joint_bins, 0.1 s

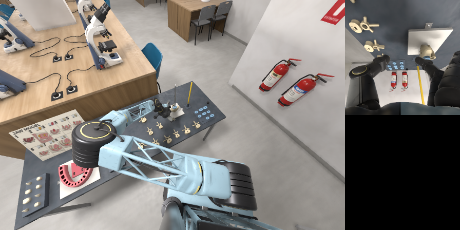R joints -90 72 -58 112 46 34 -19, 555 311 137, 31 -43 -85, 84 54 4, 66, tips 0 -45 175, 30 125 157, 0 44 178, -30 125 157. Torso joints 580. Camera 9 216 998, 54 9 -84, 16 -99 0

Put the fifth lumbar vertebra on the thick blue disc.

126 130 126 130 130 136 139 111 128 128 128 128 128 128 128 128 128 128 128 128 127
